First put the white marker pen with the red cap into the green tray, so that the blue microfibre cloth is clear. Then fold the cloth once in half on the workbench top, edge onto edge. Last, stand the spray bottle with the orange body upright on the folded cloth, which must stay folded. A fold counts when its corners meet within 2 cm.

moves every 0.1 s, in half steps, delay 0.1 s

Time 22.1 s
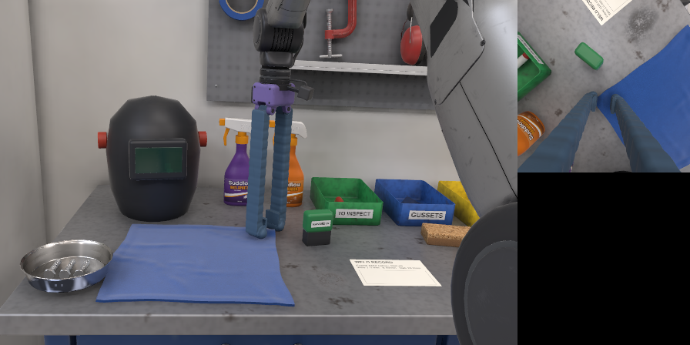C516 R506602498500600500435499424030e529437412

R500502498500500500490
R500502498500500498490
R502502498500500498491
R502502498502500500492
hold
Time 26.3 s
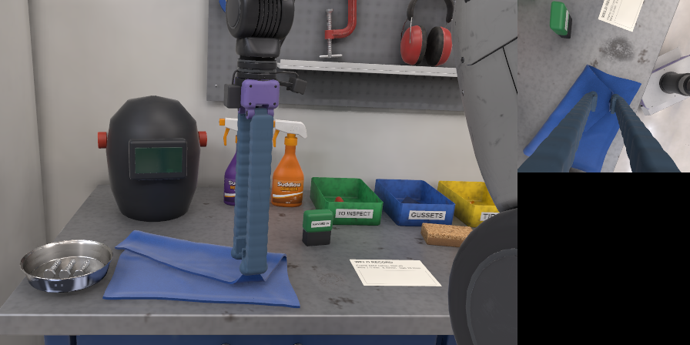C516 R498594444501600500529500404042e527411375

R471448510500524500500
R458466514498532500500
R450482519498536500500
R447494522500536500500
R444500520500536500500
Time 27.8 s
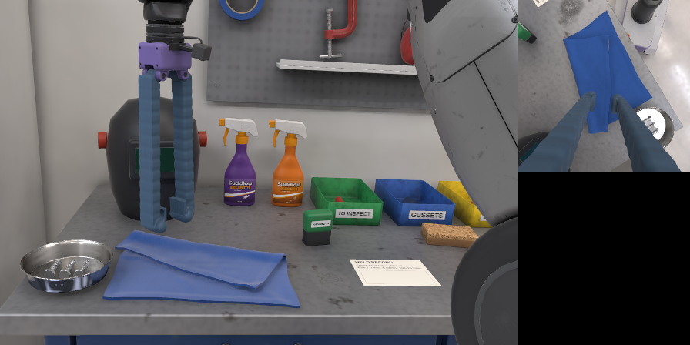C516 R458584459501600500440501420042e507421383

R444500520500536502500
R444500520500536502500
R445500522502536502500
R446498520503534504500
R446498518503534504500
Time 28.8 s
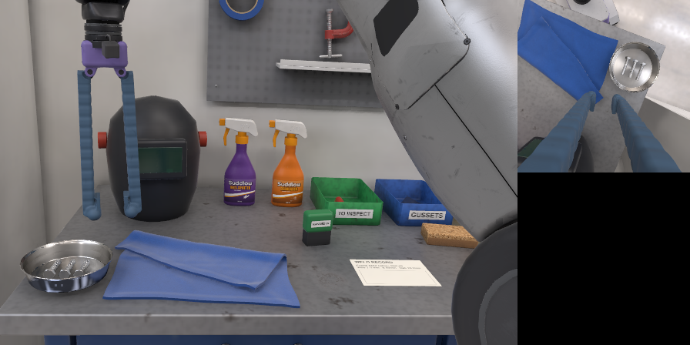C516 R430585469502600499405501470042e491436392

hold
R509512505502500500500
R515526508
R520536509502500498500
R520540509503500495500
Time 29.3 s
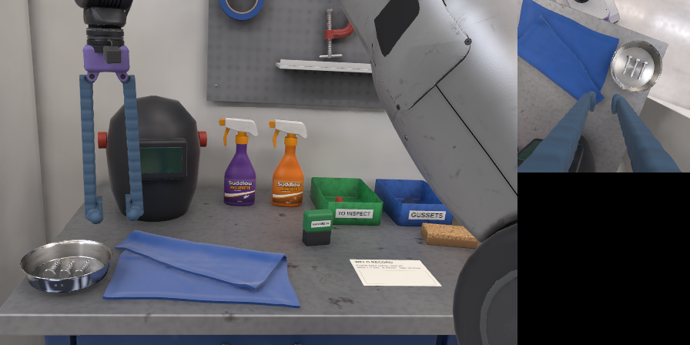C516 R431588470502600500405502470042e491437393

R513540504
R506536501
R504528501
R502518500502500500500
R502508498
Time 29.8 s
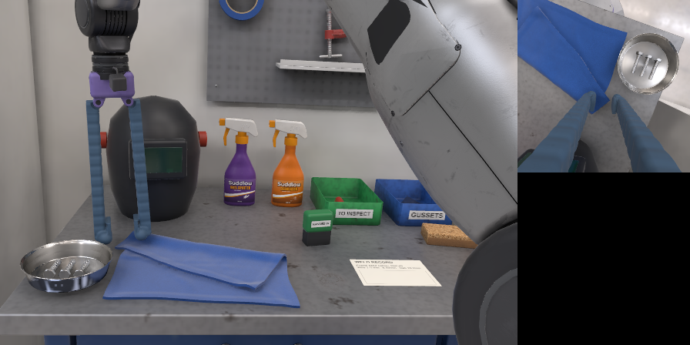C516 R434599471504600501405504470042e489441396

hold
hold
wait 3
R502494498
hold
hold
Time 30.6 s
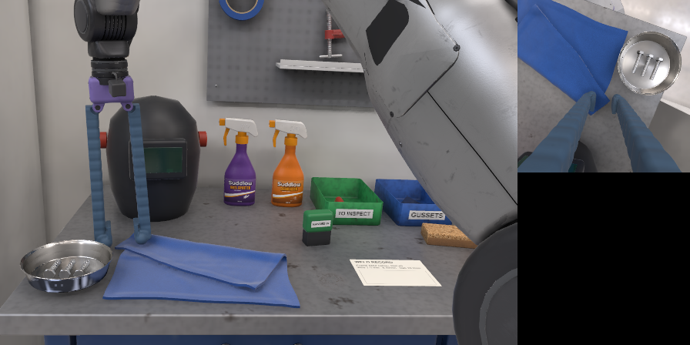C516 R434600471504600502405504470042e489441396

hold
hold
R502500500
R500504500
R500506498
R502504498
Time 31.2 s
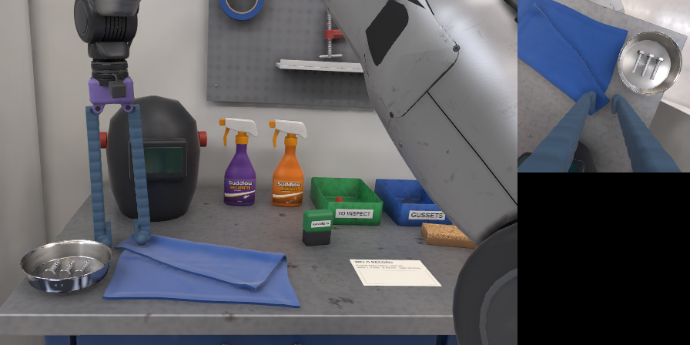C516 R434601471504600502405504470042e489441396

R502504498
R502506498
R502496500
hold
hold
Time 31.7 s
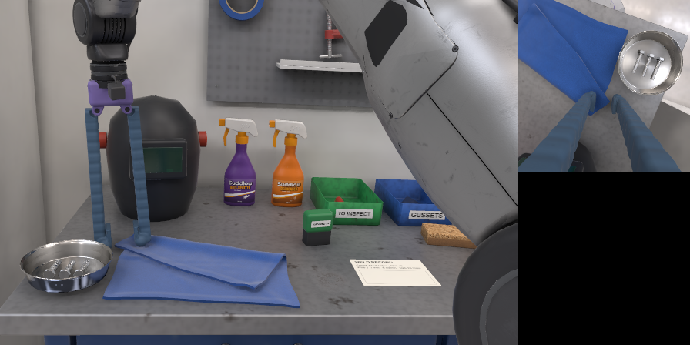C516 R434601471504600502405505470042e488441396

R502498498
hold
hold
R506498501500500500460
R512496502500500500460
R514496502500500500460
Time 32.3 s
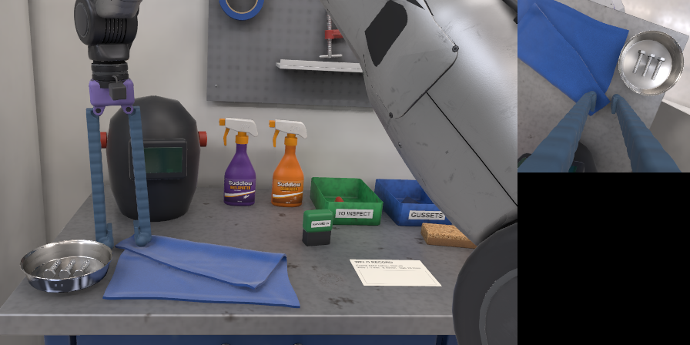C516 R435601471504600502405505470031e488441396

R510498501
R506498501
R506498501
hold
hold
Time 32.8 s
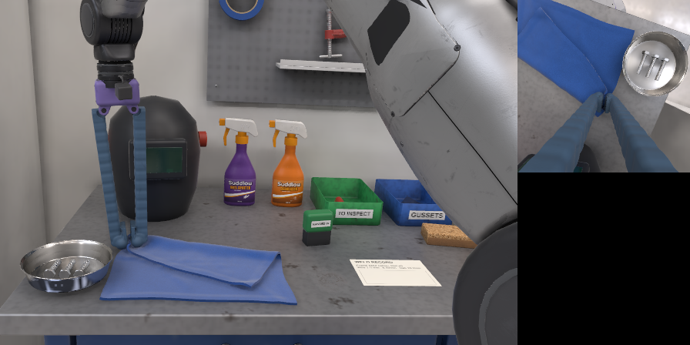C516 R437601472504600502405505470004e490441397

hold
R503482493500494502500
R504468487498490502500
R507452477498486502500
R510448468498480500500
R510444454498476500500
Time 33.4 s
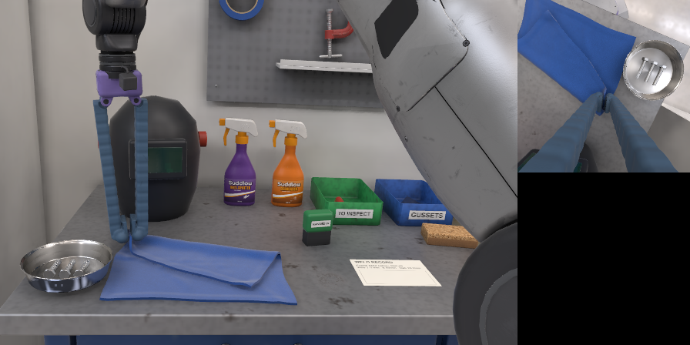C516 R438596469503600502407503463004e492436394

R510444440498474500500
R512454430496474501500
R513466423496474501500
R515482421494474501500
R517494421494474501500
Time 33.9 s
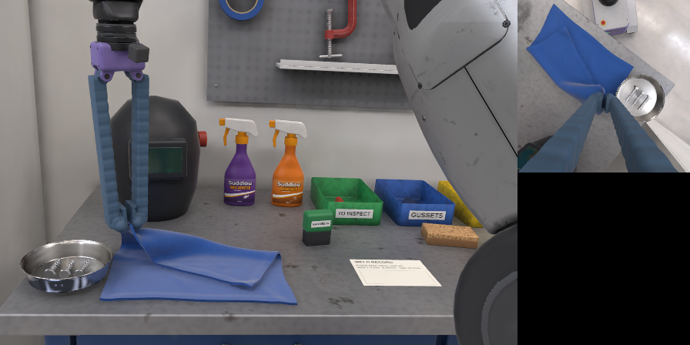C516 R441584453501600503418502442004e499423379

R516506431496476501500
R514512441496480501500
R510514454496484501500
R508512469496488501500
R506506483
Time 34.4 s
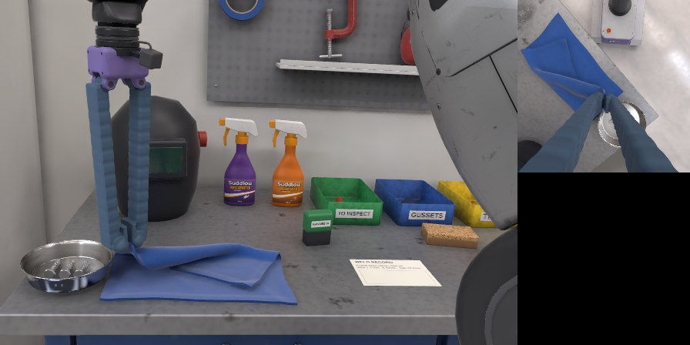C516 R445586436500600501432501427003e503416370

R503500493498498500500
hold
hold
hold
hold
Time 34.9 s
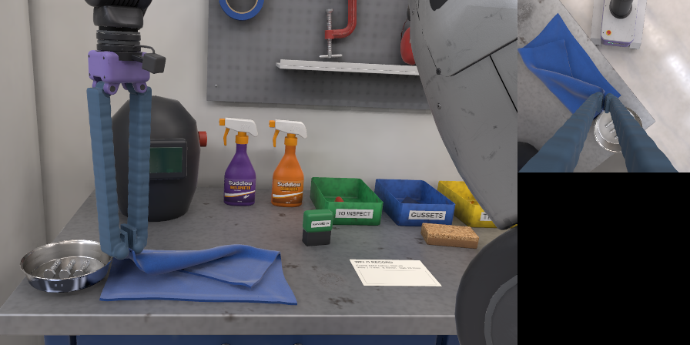C516 R445587434500600500434500425003e503416370

hold
R499498496500498502500
R498504486506498511500
R499514476509500523500
R500522470512500531500
R499528476514500530500
R502528488509500519500
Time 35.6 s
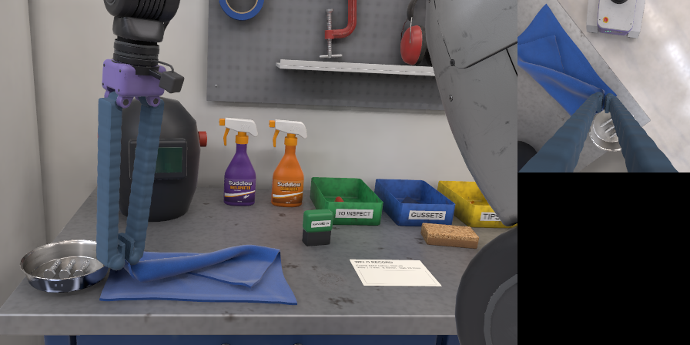C516 R444591429486599506435495424003e510411365

R503524495
R502514500
R500504500
hold
hold
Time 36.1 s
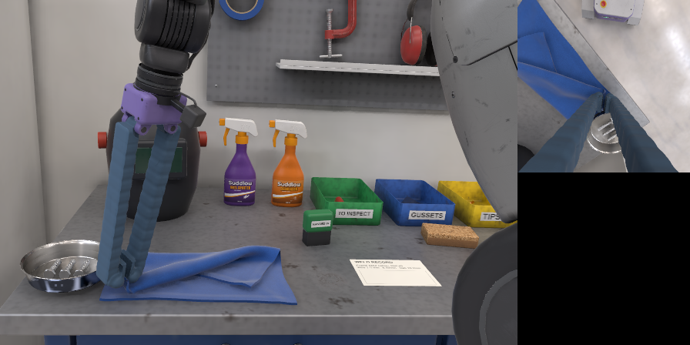C516 R445597428478597509435492424003e512411365

R500498498500500500518
hold
hold
hold
hold
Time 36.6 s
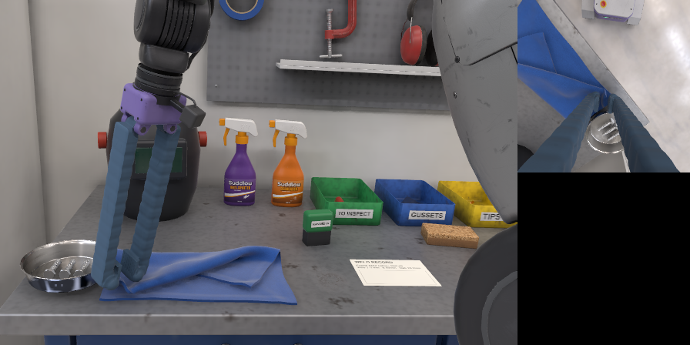C516 R445597428478597509435492424022e512411365

hold
R502478500500500500520
R502458500500498500500
R510444501502490498500
R520444501501482496500
R535454505499476494500
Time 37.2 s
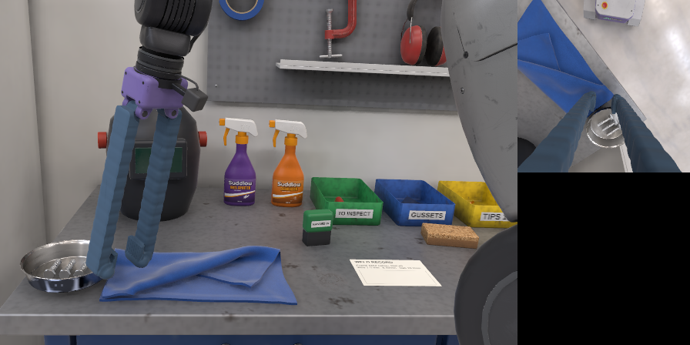C516 R445589428478597509438493422042e515408361

R551470505499470492500
R558486508501466492500
R562494507501466492500
R564500507501466490500
R562502507503466490500
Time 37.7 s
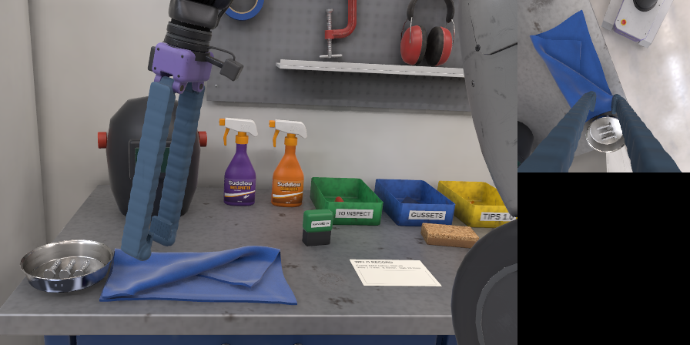C516 R459583430482598504462497408042e523406360

R562500507503468490500
R563498505501468490500
R564500507501466490500
R562502507503466490500
R562500507503466490500
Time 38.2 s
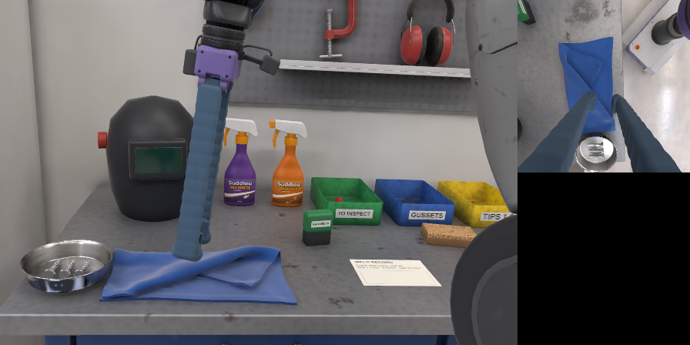C516 R476583432488599500493500400042e527405363

R563498505502466488500
R564500507502468488500
R562500507503468490500
R553500507501472492500
R543498504501476492500
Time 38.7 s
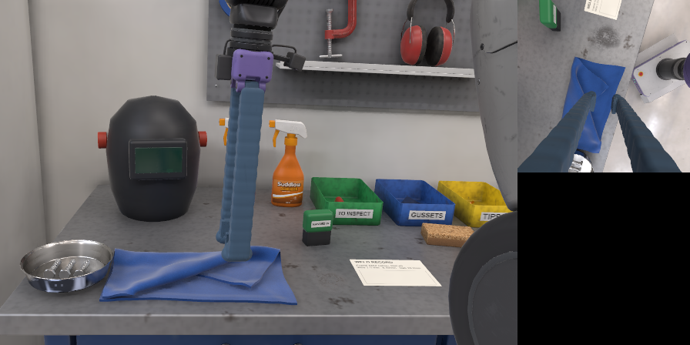C516 R493584435496600500525501403042e531405364

R527498502501486494500
hold
hold
hold
R500498498
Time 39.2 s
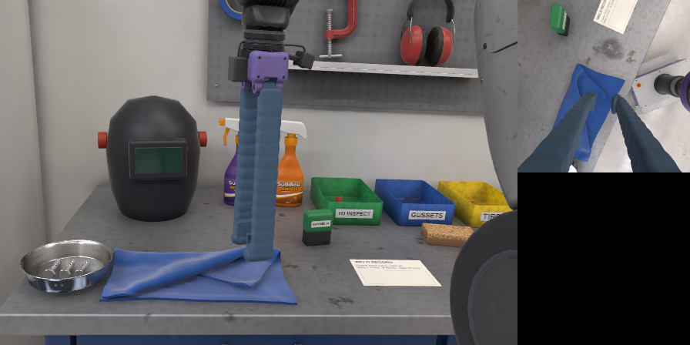C516 R499584435499600500536500407042e532405364

hold
R500500498
hold
hold
hold
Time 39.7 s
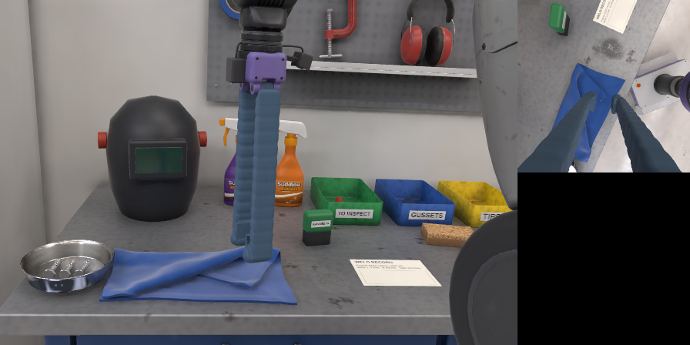C516 R498585435500600500535500407042e531405364

R501518504500502500500
R499540508500506500500
R499552508500508500500
R499552504500506500500
R500542500
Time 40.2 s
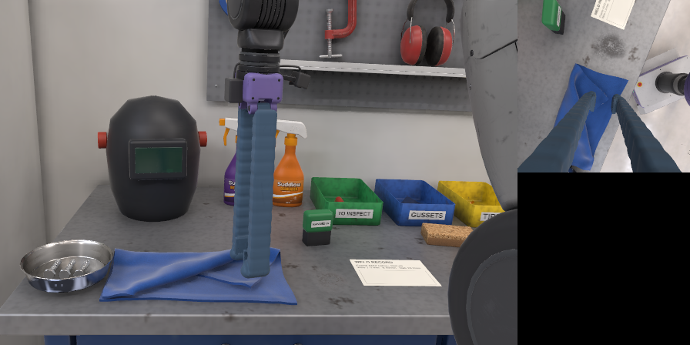C516 R498594437500600499531499405042e529408370

R500530502502502500500
R502512498
R502502498
hold
hold
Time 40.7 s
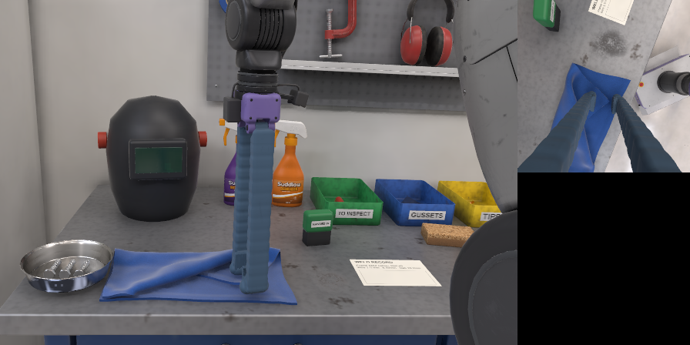C516 R498600437500600500530500405042e526411375

hold
R502502500
R500506500
R500506500
R500504498
R502506498
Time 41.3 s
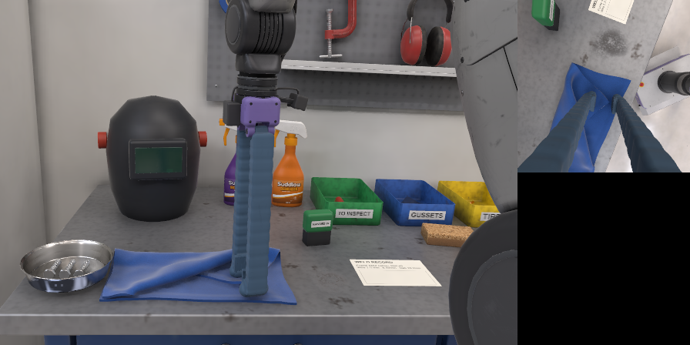C516 R498601437500600500530500405042e526411376

R502498500
hold
hold
R500498500
hold
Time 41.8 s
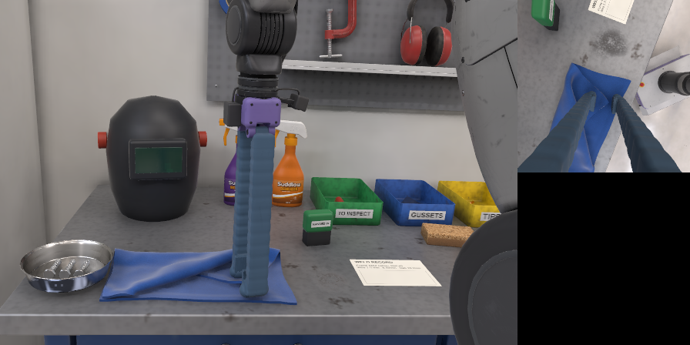C516 R498601437500600500530500405042e526411376

hold
R499498504500500500460
R497498508500500500460
R497498510500500500460
R499500510
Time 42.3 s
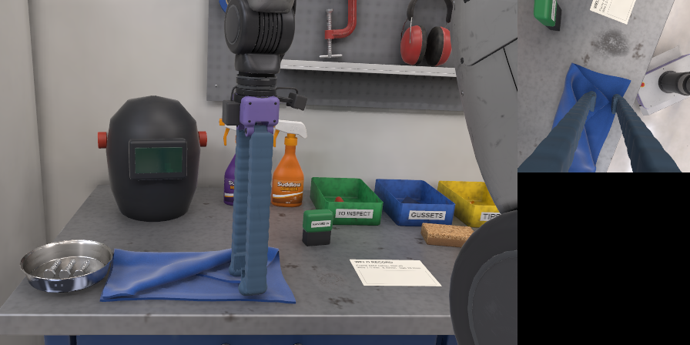C516 R498601438500600500530500405042e526412376

R499498506
R499498504500500500465
hold
hold
hold
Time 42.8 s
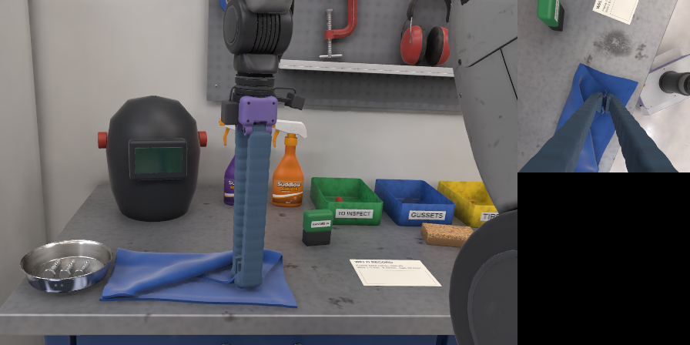C516 R497601440500600500530500405004e525412378

R506482497500490500500
R509468495500480500500
R514456488500472502500
R520452485500468500500
R527456480498466500500
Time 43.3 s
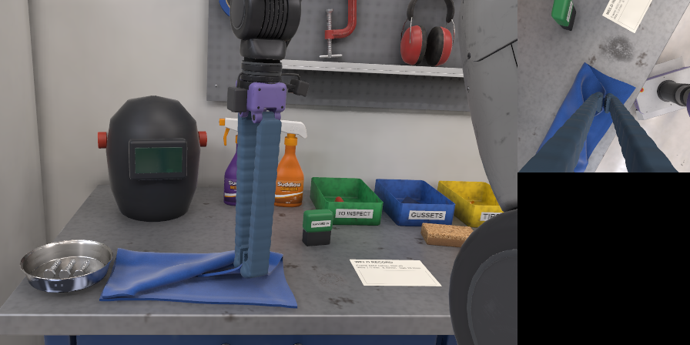C516 R499594438499600501545501411003e528409373

R537466475498464498500
R542486472498464498500
R542504470498466498500
R538522472498474498500
R531530479500482500500
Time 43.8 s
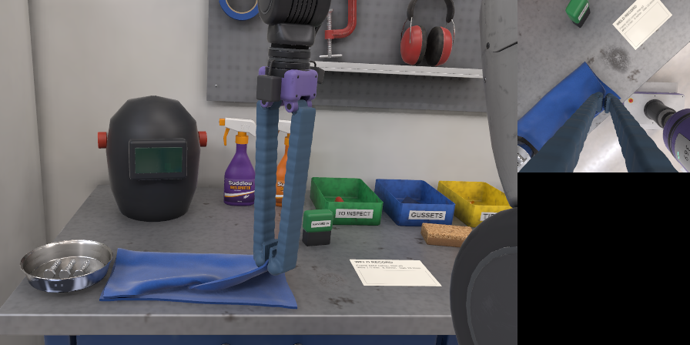C516 R511592431499600500573500431003e536405365

R518530487
R509524493
R502512498
R500502500500498498500
hold
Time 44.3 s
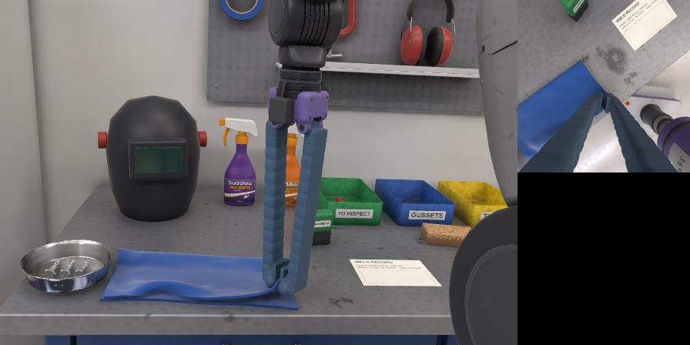C516 R513597429500600500575500434003e536406368

hold
hold
hold
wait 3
R500496500500500500522
hold
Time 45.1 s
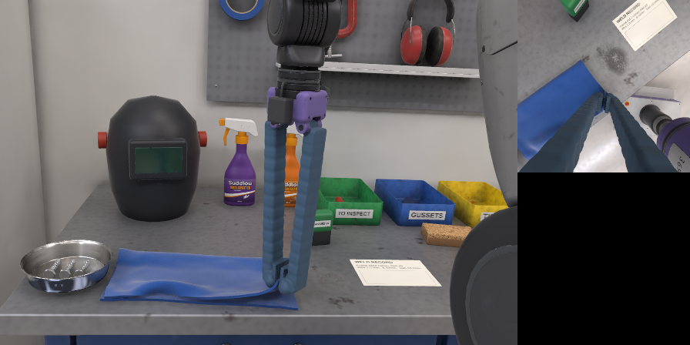C516 R513597429500600500575500434004e535406368

hold
R502498500
hold
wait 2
R500480498500500500534
R500460498500504500500
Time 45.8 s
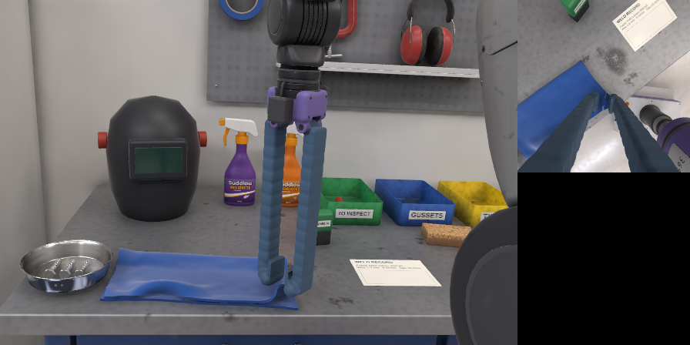C516 R513597429500600500575500434026e535406368

R500450500500522500500
R498450502500540500500
R497454507500550500500
R495452511500552500500
R496454515500552500500
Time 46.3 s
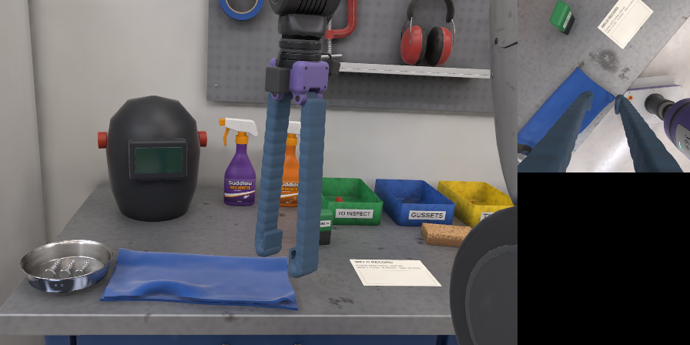C516 R512585430500600500556501417060e538402359

R492456517500552500500
R491458520500552498500
R493464519500546498500
R496478513500528500500
hold
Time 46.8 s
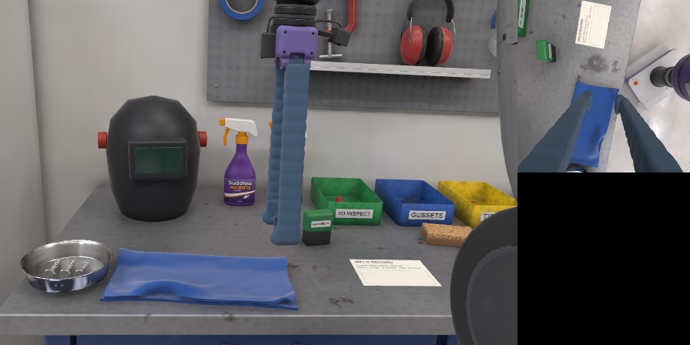C516 R510574435500600501511501401060e539401355

hold
hold
R503490518503510504529
R508482539505520507500
R512478557507528509500
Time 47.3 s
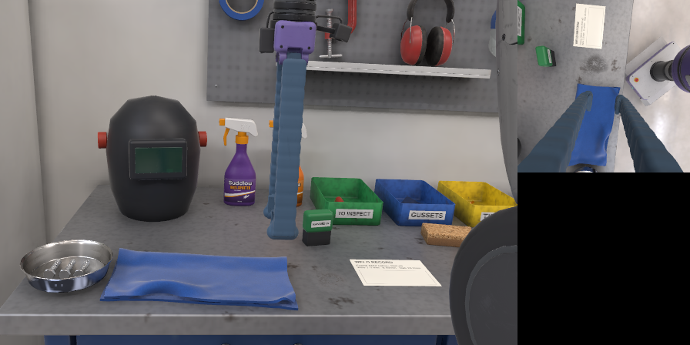C516 R510572438498600502501502400078e541401356

R512474569510536511500
R514470581512544512500
R515466589516546514500
R515464593516548516500
R515462593516548516500
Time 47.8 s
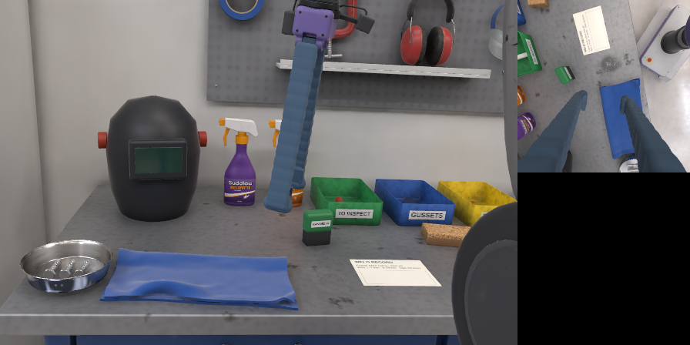C516 R514565459489598513464509407089e545401358

R518464594516548514500
R516464595518550514500
R515464593518550514500
R517464592516548514500
R518466594516548514500
